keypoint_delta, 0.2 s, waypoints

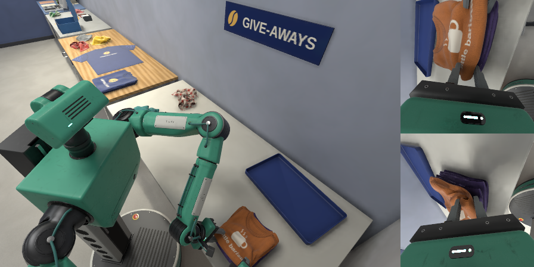R 154 861 209, 36 73 58, -60 66 -46, 31. L 72 863 313, 65 73 20, -60 66 -46, 32. Base. Camera 950, 0 69 73, 100 0 0

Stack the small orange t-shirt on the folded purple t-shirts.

R492495493502499502496505497 L491496494 B500500500
